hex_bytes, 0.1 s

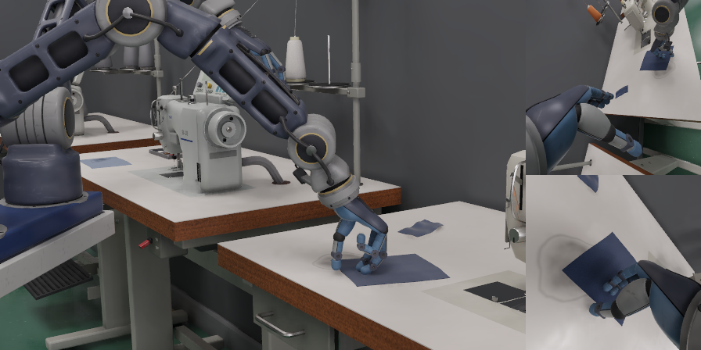R 138 376 1222, -16 99 -3, 97 17 18, 27, tips 17 7 105, 17 44 105, 3 48 105, -9 31 49. L -22 114 1518, 0 100 0, -96 0 27, 81, tips 13 10 103, 18 -89 104, 3 -89 105, -11 -90 102. Camera 1149, -1 18 98, 100 3 0

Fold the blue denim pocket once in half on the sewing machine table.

7A274D81B7BC7EF742A818008008008008008008008008008008008008027FF800800800801000800800800800800800800800800800800800
